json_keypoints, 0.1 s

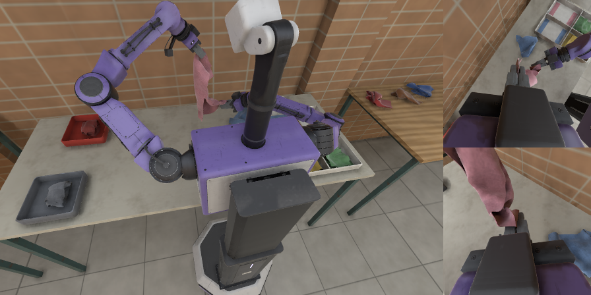R 490 -30 1029, 55 66 -51, 78 -63 3, 6. L 538 64 1273, 32 -54 -78, -92 -38 -12, 6. Base. Camera -306 190 1667, 63 -17 -76, -23 -97 3
{"right": {"points": [423.9, -108.6, 1090.9, 479.7, -21.4, 1028.8, 500.2, -37.9, 1029.6]}, "left": {"points": [499.6, 128.8, 1366.7, 526.4, 59.4, 1271.7, 550.2, 69.2, 1274.8]}, "base": [0.0, 0.0, 0.000]}

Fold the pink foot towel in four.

{"right": {"points": [424.9, -121.9, 1125.2, 474.8, -36.3, 1056.4, 495.3, -51.3, 1057.2]}, "left": {"points": [498.7, 139.9, 1357.6, 524.6, 69.0, 1263.7, 545.0, 76.4, 1266.2]}, "base": [0.2, 0.0, 0.000]}
